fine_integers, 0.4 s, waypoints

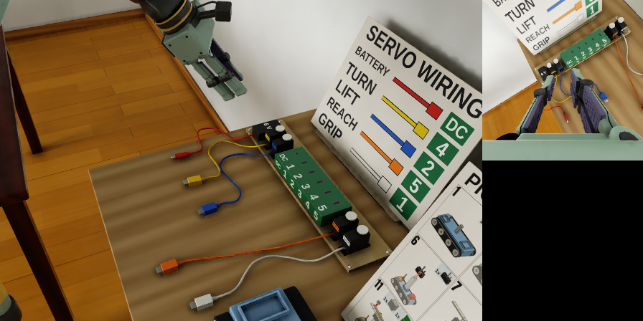R 567 -289 212, 38 -41 -83, -88 -44 -19, 28. Base. Camera -51 -705 678, 63 41 -66, 54 -84 0
56656,-28916,21245,24008,-15852,8575,2838,0,0,0

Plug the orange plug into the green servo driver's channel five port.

55367,-31943,20738,26437,-8200,6692,2841,-5,6,0
